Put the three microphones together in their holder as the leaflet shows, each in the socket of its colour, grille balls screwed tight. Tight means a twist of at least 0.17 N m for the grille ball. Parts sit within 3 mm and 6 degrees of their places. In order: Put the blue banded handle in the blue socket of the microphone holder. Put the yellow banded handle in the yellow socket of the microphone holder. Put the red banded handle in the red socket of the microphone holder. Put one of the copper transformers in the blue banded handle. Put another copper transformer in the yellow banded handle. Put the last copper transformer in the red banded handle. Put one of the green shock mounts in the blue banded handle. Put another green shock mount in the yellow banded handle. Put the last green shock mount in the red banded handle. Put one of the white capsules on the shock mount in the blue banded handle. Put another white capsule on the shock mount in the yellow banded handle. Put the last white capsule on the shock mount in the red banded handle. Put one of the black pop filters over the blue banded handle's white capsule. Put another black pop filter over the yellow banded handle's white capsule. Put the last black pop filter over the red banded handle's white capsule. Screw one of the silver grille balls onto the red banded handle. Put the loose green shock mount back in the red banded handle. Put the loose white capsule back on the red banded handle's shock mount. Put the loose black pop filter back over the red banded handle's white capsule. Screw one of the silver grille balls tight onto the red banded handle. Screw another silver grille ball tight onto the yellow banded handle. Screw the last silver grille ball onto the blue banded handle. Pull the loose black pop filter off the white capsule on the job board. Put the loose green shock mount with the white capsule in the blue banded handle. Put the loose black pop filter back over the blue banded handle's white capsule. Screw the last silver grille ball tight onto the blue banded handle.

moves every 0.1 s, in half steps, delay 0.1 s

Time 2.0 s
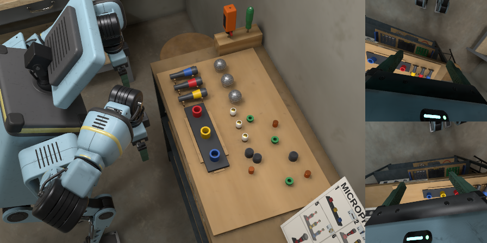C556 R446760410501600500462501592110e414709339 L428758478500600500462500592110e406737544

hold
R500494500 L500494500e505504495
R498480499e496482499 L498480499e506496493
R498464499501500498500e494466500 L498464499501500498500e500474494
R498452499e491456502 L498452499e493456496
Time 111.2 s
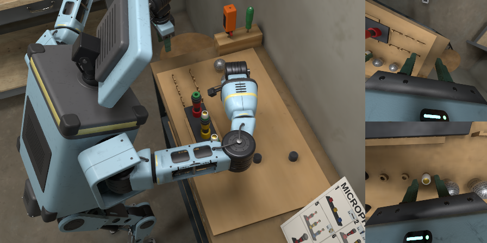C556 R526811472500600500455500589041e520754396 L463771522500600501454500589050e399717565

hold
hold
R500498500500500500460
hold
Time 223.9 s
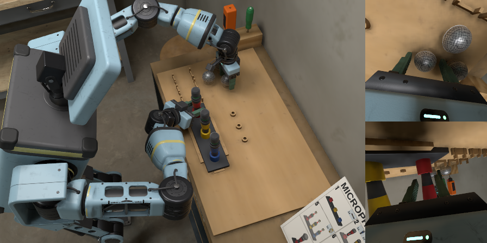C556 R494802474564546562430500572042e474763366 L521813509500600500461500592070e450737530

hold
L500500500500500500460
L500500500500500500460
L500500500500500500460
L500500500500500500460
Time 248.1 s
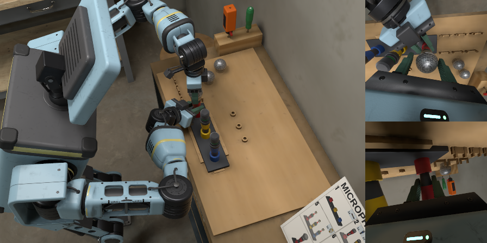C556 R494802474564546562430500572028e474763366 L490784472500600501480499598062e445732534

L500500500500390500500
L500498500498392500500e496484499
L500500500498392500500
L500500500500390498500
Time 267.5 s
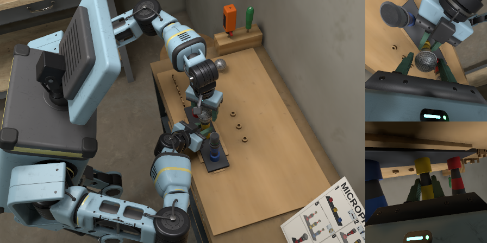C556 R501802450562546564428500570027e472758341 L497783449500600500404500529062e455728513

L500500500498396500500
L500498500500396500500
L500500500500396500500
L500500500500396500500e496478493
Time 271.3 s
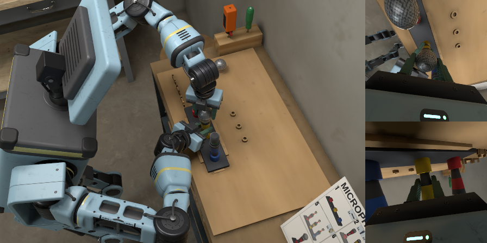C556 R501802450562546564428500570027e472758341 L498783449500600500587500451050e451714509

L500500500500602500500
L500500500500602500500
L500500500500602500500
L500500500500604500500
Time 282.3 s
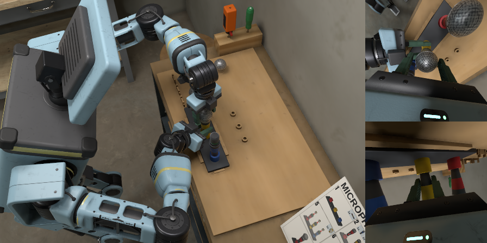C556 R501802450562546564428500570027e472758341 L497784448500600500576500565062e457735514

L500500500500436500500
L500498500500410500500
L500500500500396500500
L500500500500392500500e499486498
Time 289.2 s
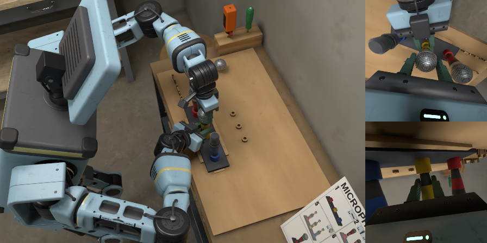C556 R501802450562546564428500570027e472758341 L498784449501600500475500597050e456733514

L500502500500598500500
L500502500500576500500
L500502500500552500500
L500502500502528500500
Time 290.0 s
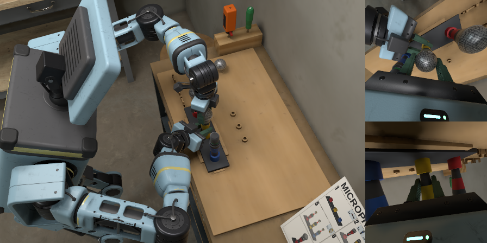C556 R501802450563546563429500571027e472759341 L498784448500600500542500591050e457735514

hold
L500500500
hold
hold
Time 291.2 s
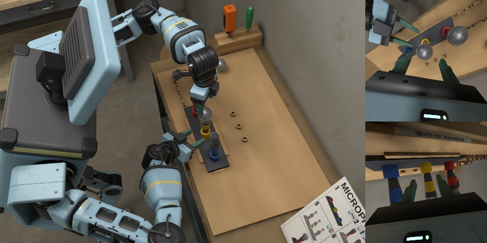C556 R490800435562546564428500570050e466758324 L499769453500600500537500593070e453727517

R521498415e448482411 L520522592500472500500
R536498429502500500500e454480429 L520528594502474500500
R542500449 L520530594502474500500
R535500474 L519530596500474500500
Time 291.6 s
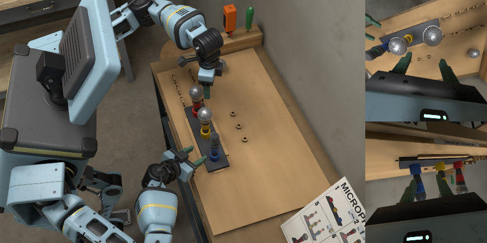C556 R495800419562545564428500569050e456754309 L503773473500600500517500598070e449731529

R521500491 L521528596500472500500
R511500499 L519530596500472500500
L520530594500474500500
L520530594500474500500e478514532
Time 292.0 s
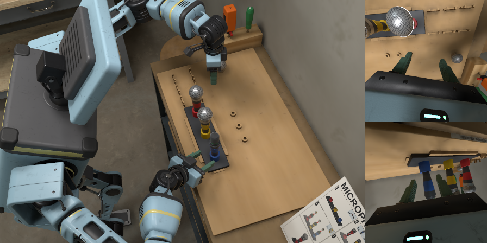C556 R499800416562545564428500569050e456754308 L508779494500600500496500600070e444735538

R500500500 L520530594502474500500e482510524
L520528594502472500500e483510520
L520530592500472500500
L518538585500474498500
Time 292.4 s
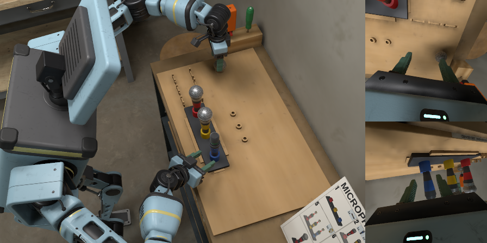C556 R499799416562545564428500569050e456753308 L512786515499600500476500597070e440738543

L514550574500476500500
L510556550500482500500
L506558524502488499500
L502542509502492499500
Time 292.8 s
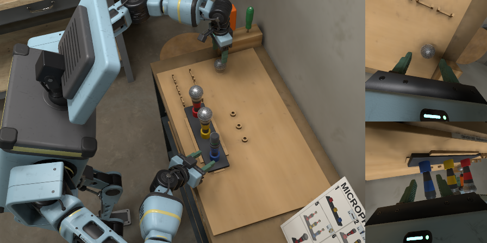C556 R499800416562545564428500569050e456753308 L515797528499600499461500592070e440744544

L500520502
L500508498
L500504498
hold
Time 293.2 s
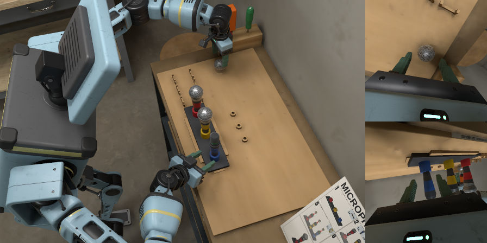C556 R499800416562545564428500569050e456753308 L515801529500600500458500591070e440745544

hold
hold
R512506511500500500492 L500514502
R525510525 L501530502
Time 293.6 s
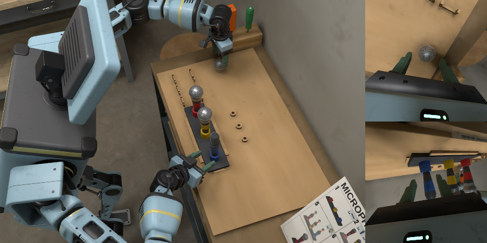C556 R500800417562545564428500570048e456754309 L515803529500600500458500591070e440746544

R529510532 L501538504
R529508532 L501538502
R526504529 L500534502
R523500524 L500528500
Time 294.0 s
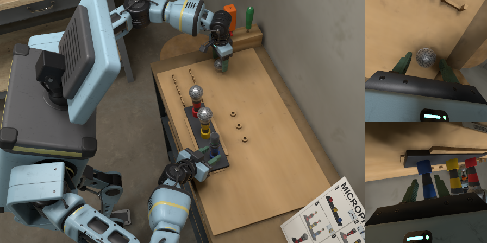C556 R507802424562545564428500569042e461755316 L515811529500600500458500591070e440749544

R513498514 L500514500
L500504498
hold
L500500500500500500460
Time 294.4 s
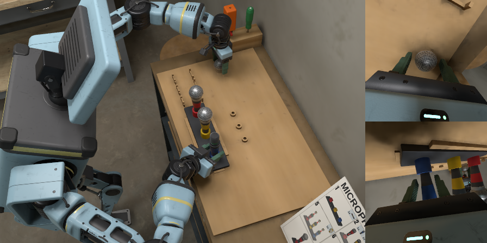C556 R508801426562545564428500569042e463755318 L515813529500600500458500591070e440750544

L500500500500500500460
L500500500500500500460
L500500500500498500460
L500498500500498500490
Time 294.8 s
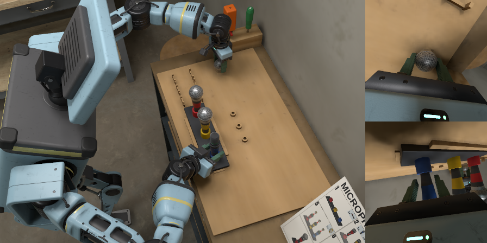C556 R508801426562545564428500570042e463755318 L515813529500600500458500591050e440750544

L500484500500500500490
L500468500500502500490
L500452500
L500442500
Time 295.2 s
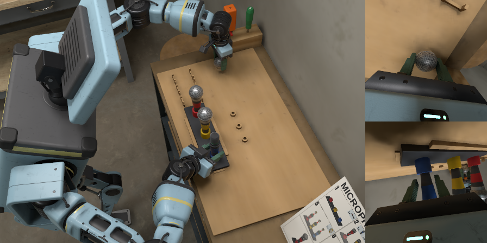C556 R508801426562545564428500570042e462755318 L515806529500600500458500591050e440748544

L500448500
L500460500
L500478500
hold
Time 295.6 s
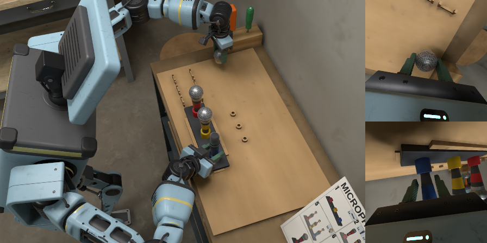C556 R508801426562545564428500570042e462755318 L515798529500600500458500591050e440744544

hold
L501492478500496500500
R500500502498500500495 L500480452500490500500
L500468428500488500500e510476484
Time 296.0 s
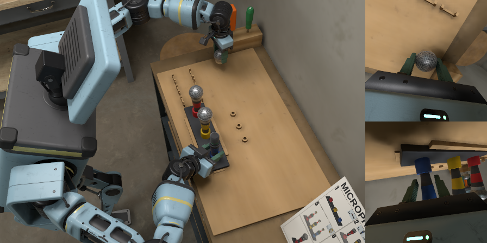C556 R508802426562546564428500570040e463755318 L515796524500600500455500589050e441743543

R500500500500500500495 L500462411500486500500
L500458403500484500500
R500500498500500500497 L498456402498484500500
L498458402498484500500
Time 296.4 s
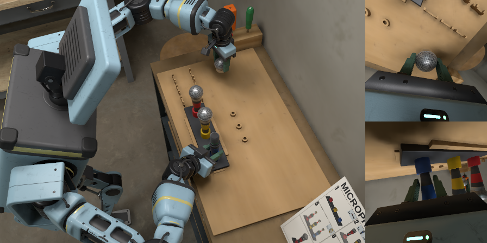C556 R508802426562546564428500570032e463755318 L515787504500600500445500584050e445737537

R500500500500500500496 L499458405500484502500
L500458403500484502500
R500500500500500500496 L500458403500484500500
L499458405500484500500
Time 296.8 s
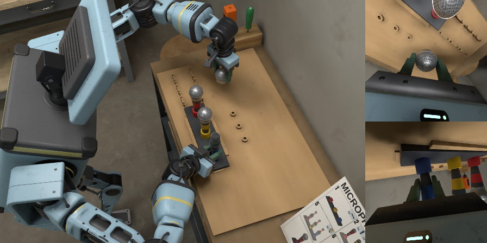C556 R508802426562546564428500570028e463755318 L514778483500600500435499576050e451733525

R500500500500500500492 L499458405498484500500e522470437
L500458403498484500500e519468433
R500500500500500500490 L500460403500486500500
L496466402500484500500
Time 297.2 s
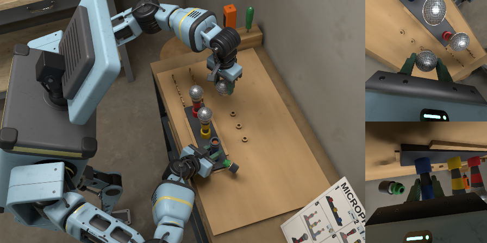C556 R508802426562546564428500570027e463755318 L514769462499600500427499568050e456727510

L492472401500484498500
L484488401500484498500
L479502402500484500500
L479514412498484500500
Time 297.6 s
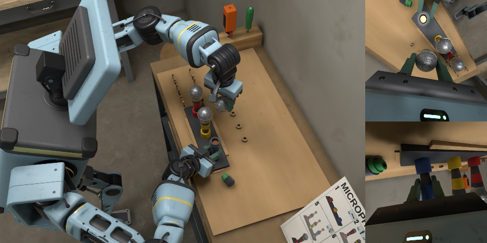C556 R508802426562546564428500570027e463755318 L511765440500600501419500558050e458724494

L481518429498488500500
L486516457500494500500
L494512482
L499508496
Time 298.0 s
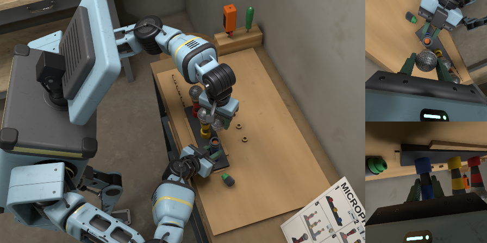C556 R508802426562546564428500570027e463755318 L508769430500600500415500553050e459726488

hold
L498500500
hold
hold
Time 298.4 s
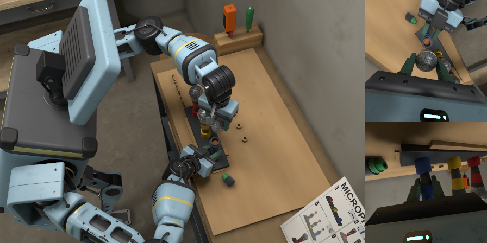C556 R508802426562546564428500570027e463755318 L507769429500600500415500553050e459726488

hold
R500500500500500500522
hold
hold
hold
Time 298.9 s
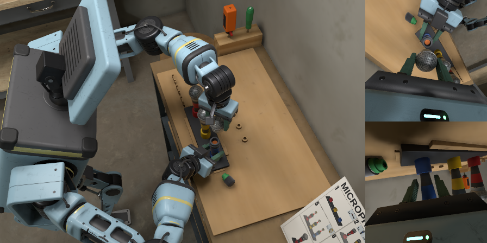C556 R508802426562546564428500570049e463755318 L507769429500600500415500553050e459726488

hold
hold
R490498489 L510496511
R474496473e483492471 L524490529
R461494459501500502500 L532482553
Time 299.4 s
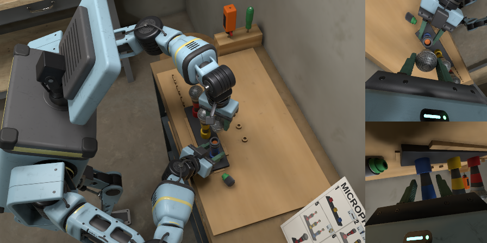C556 R507801424562546564428500570049e461754315 L509769431500600500415500553050e459726488

R455490450500502506500 L536480579
R465490452501508513500 L529482596
R484490465501514521500 L513488606
R500492477501516527500 L497494609
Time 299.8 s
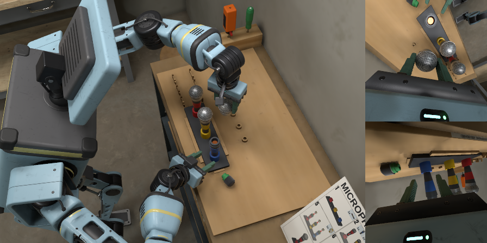C556 R498799414561549562431495573049e455751307 L516765449500600500415500553050e457725500

R508494484501518529500 L487498608e477496591
R512494486500520531500e508460510 L484500595e474496580
R513492489500520533500 L487500577
R515492489502518533500 L492500549
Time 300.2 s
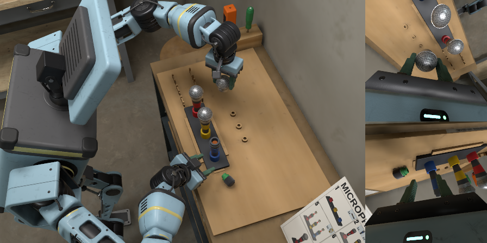C556 R500798411557562554445479581049e456743308 L513764471500600500415500553050e452725518

R515494489502520533500 L497500520
R513494489500520533500
R513492491500520531500
R515494491502520532500
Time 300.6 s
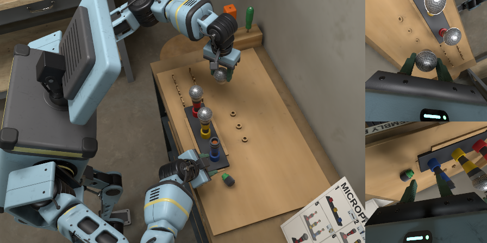C556 R503796408547574548464466587049e457738311 L513764475500600500415500553050e452725520

R513498491502520533500e509480515
R513498491502520533500e509482515
R513500491502520533500e509490515 Le500500500
R513502491500520533500
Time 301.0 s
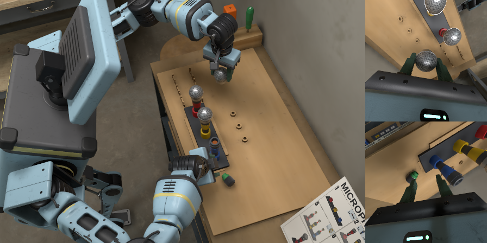C556 R506795406534583543487458590049e458734314 L513764475500600500415500553050e452724520

R512502493500520531500
R510502492502520532500
R510506492502520533500
R512506493502520533500
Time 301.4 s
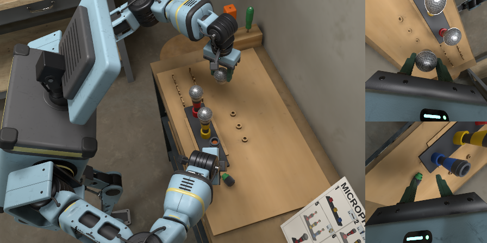C556 R508796405518589541512457589049e461735317 L513764475500600500415500553050e452725520

R512508493502520532500
R510508492502520532500
R510508492500520533500e512504519
R512508493500518533500
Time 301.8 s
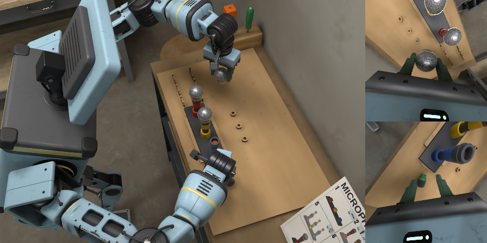C556 R510797403502591541536461585049e464737321 L513764475500600500415500553050e452725520

R512510495502520532500
R510512494502520532500
R512508493502520532500
R512510493502520533500
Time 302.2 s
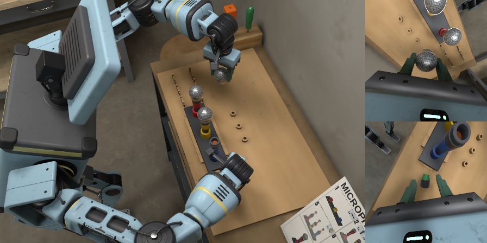C556 R513799402485589544556471578049e467741325 L513764475500600500415500553050e452725520

R512512495502520533500
R511512497500520531500
R512510495500520531500
R512510495501518529500
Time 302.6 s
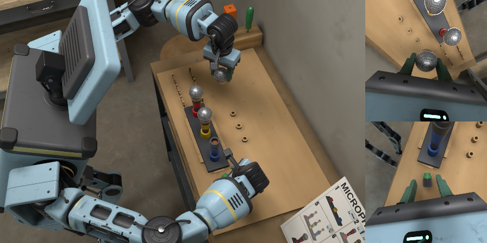C556 R515802400471582549573486567049e470746331 L513764475500600500415500553050e452725520

R511510497501516527500
R507508498501512519500
R502504499501506511500
R500502500501504504500
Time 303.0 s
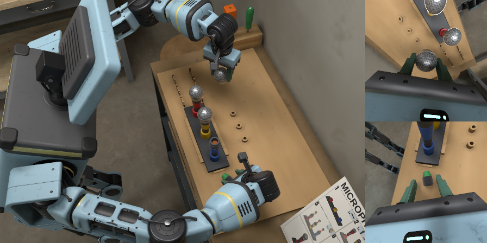C556 R517803400462576553581499559049e471750335 L513764475500600500415500553050e452725520

hold
hold
hold
R500514502500498500500e506498510
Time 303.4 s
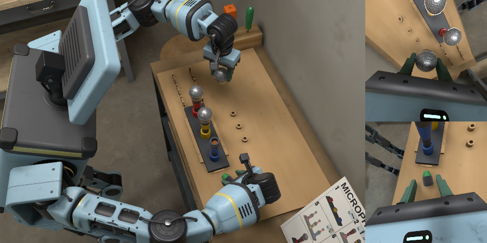C556 R517804400462575554581500558049e471750335 L513764475500600500415500553050e452725520

R499528506e505506512
R499534506500498500500
R499532504
R500530502
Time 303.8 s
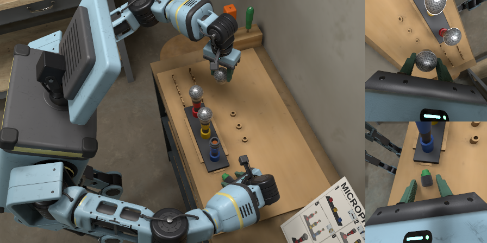C556 R517810401461575553580500559049e472753337 L513764475500600500415500553050e452725520

R498526500
R498516500
hold
hold
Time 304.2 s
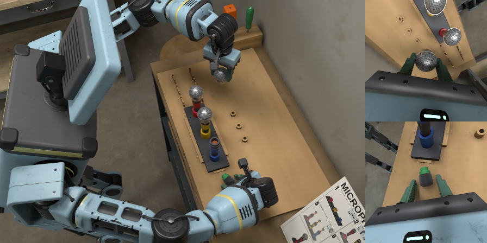C556 R517814401461575553580500559049e472755338 L513764475500600500415500553050e452725520

R500500500500500500476
hold
hold
hold
hold
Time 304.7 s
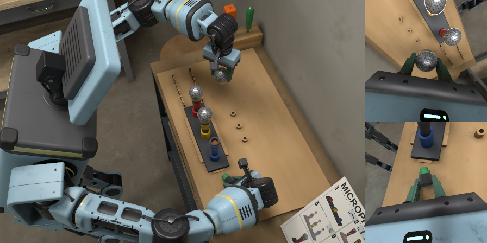C556 R517814401461575553580500559030e472755338 L513764475500600500415500553050e452725520

hold
R500500498498498500495
R501498494489490493500
R503494488481480485500
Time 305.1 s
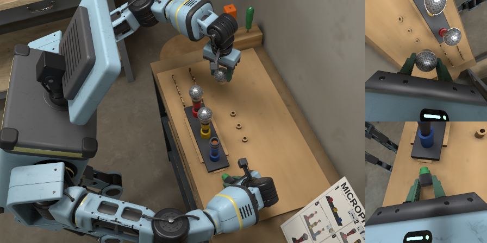C556 R517814400461577550579500562030e472754339 L513764475500600500415500553050e452725520

R503494486480476481500
R503496488480476481500
R503496488481476479500
R501494488481476479500
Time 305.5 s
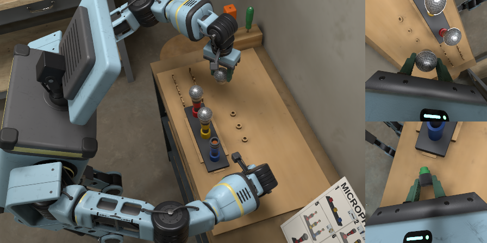C556 R518813398466589530566500575030e473748341 L513764475500600500415500553050e452725520

R499492487483478477500
R500490490483480477500e495462495
R498492491483480477500e493460494
R498492493485480476500
